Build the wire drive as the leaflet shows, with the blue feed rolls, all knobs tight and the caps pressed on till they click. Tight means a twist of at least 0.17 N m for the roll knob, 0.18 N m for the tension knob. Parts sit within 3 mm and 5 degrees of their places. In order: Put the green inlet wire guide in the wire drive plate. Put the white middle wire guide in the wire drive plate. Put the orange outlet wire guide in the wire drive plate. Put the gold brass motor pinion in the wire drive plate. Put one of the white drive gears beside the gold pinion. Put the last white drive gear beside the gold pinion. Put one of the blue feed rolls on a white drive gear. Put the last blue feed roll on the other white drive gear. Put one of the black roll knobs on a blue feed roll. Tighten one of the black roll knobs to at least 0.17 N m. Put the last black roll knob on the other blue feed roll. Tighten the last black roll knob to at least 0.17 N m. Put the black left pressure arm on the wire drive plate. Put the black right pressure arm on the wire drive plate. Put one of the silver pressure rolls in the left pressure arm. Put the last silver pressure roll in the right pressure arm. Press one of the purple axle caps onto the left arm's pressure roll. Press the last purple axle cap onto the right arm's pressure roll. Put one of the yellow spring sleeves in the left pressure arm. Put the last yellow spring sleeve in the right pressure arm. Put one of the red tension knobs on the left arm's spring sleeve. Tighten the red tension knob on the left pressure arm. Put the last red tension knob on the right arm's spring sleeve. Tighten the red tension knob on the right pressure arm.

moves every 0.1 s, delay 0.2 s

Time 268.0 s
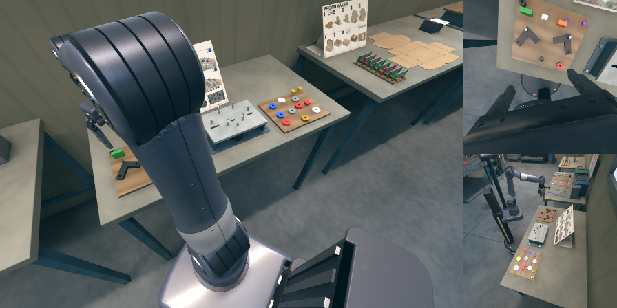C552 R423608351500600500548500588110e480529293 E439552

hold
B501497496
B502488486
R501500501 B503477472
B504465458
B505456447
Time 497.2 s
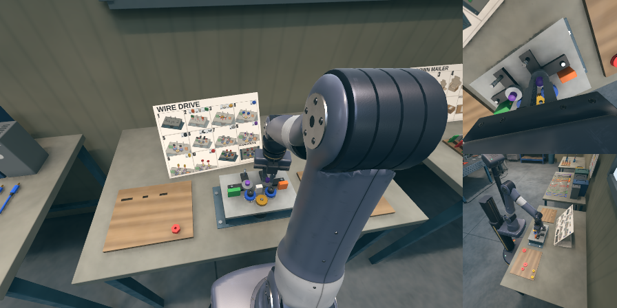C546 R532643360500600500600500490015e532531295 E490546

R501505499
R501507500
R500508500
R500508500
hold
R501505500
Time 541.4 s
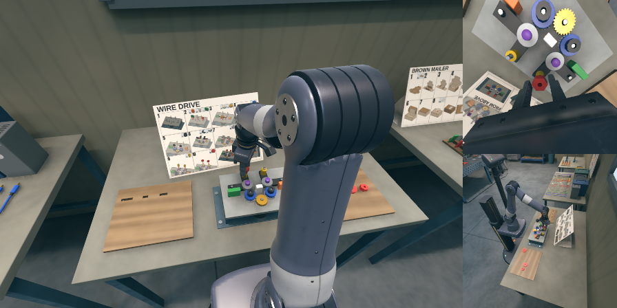C546 R512640369500600500469500405036e526533301 E490546

R501499500500444500500
R501499499500444500500
R501499499500444500500
R501500499499444500500
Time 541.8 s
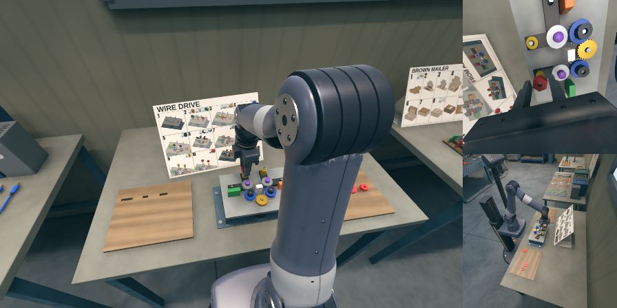C546 R512640369500600500546500411036e526533300 E490546

R501500500499445500500
R501500500500445500500
R501500499500445500500
R500500499500444500500
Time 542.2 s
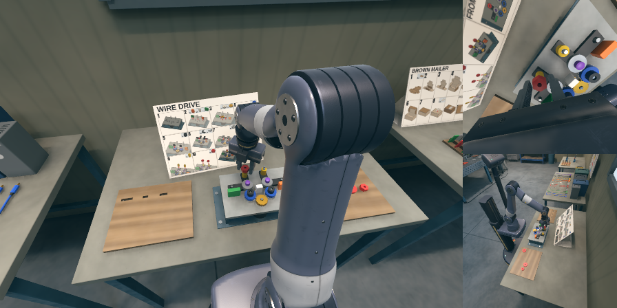C546 R512640369500600500597500474036e526533301 E490546

R500500500500444500500
R500499500500445500500
R500499500500444500500
R500499499500444500500
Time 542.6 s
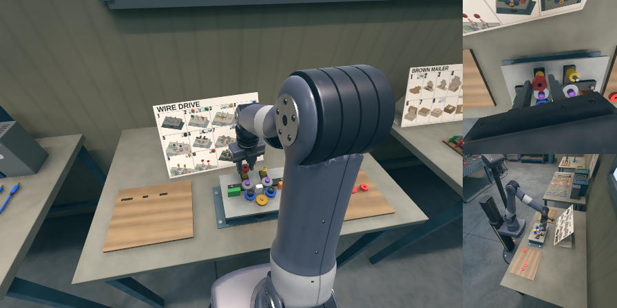C546 R512640369500600500584500554036e526533301 E490546

R501500499500444500500
R501500499500444500500
R501500499500445500500
R500499499500444500500
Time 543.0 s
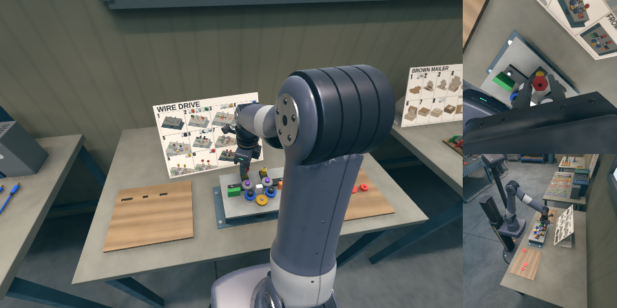C546 R512640369500600500515500599036e526533300 E490546

R500499500500444500500
R500499500500444500500
R501499499500444500500
R501499499500445500500
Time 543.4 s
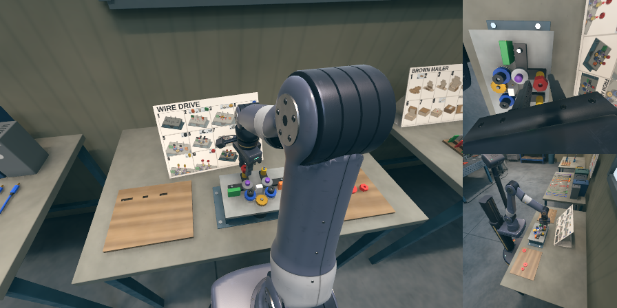C546 R512640368500600500437500577036e526533301 E490546

R501500499500448500500
R500500500500468500500
R500500500500488500500
hold
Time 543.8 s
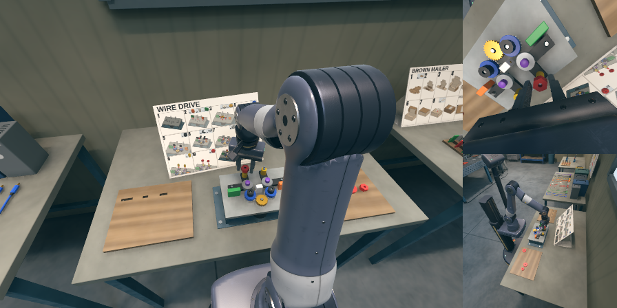C546 R512640368500600500401500511036e526533300 E490546

R501499499500500500464
hold
hold
hold
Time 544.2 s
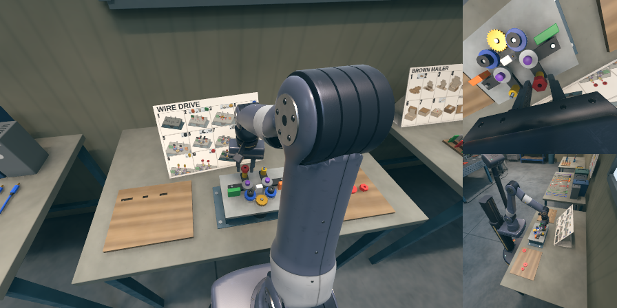C546 R512640368501600500400501507029e526533300 E490546

R500500500500504500500
R500500500500524500500
R500500500500544500500
R500500500501553500500
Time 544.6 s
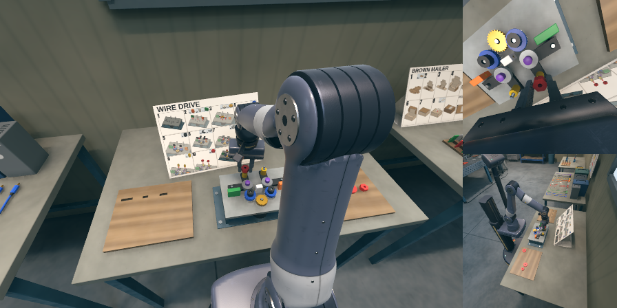C546 R512640368501600500401501514028e526533301 E490546

R501500500501555500500
R501500499500556500500
R501500499500556500500
R501500499500556500500
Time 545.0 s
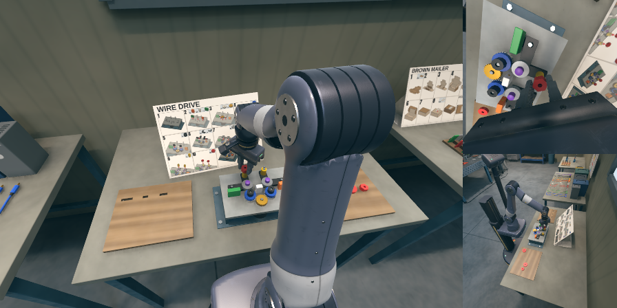C546 R512640368500600500440500580028e526533300 E490546

R501500499500556500500
R501500499500556500500
R501500498500555500500
R501500498500555500500
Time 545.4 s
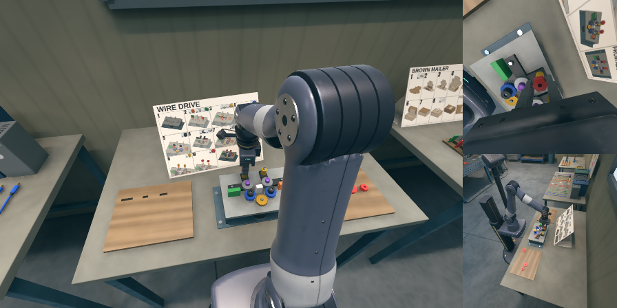C546 R512640369500600500521500598028e526533301 E490546

R501500498500555500500
R501500498500556500500
R501500498500556500500
R501500498500556500500
